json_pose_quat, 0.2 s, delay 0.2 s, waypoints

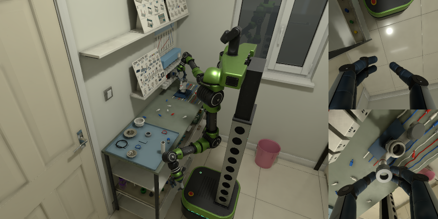R 589 -590 991, -7 0 -100, -64 -77 4, 27, tips 0 -22 145, 12 22 146, -12 21 146. L 160 477 765, 0 0 -100, -94 35 0, 26, tips 0 22 146, 12 -21 146, -12 -21 146. Base. Camera -169 1314 1980, 37 -74 -56, -89 -45 0
{"right": {"position": [0.589, -0.590, 0.991], "rotation": [0.013, 0.940, -0.340, -0.031], "gripper": 0.027, "thumb": [0.000, -0.022, 0.145], "index": [0.012, 0.022, 0.146], "middle": [-0.012, 0.021, 0.146]}, "left": {"position": [0.160, 0.477, 0.765], "rotation": [0.000, 0.571, -0.821, -0.002], "gripper": 0.026, "thumb": [0.000, 0.022, 0.146], "index": [0.012, -0.021, 0.146], "middle": [-0.012, -0.021, 0.146]}, "base": [0.000, 0.000, 0.000]}

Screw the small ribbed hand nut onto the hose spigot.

{"right": {"position": [0.588, -0.590, 0.980], "rotation": [0.010, 0.940, -0.340, -0.027], "gripper": 0.012, "thumb": [0.000, -0.007, 0.140], "index": [0.012, 0.012, 0.143], "middle": [-0.012, 0.007, 0.142]}, "left": {"position": [0.160, 0.478, 0.764], "rotation": [0.001, 0.571, -0.821, -0.002]}}
